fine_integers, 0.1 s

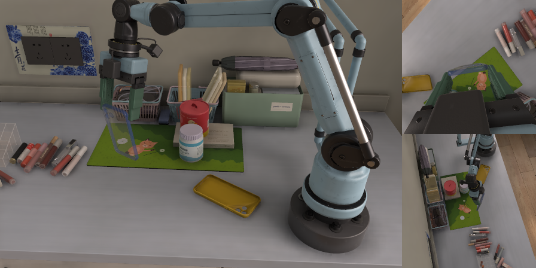R 455 -158 175, 13 23 -96, 86 -50 0, 72. Camera 247 570 604, 3 -83 -56, -100 -4 1
45536,-15819,17534,-25912,-14909,-3484,7248

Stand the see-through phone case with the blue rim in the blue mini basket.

43597,-22121,19833,-28431,-10456,-3938,6900
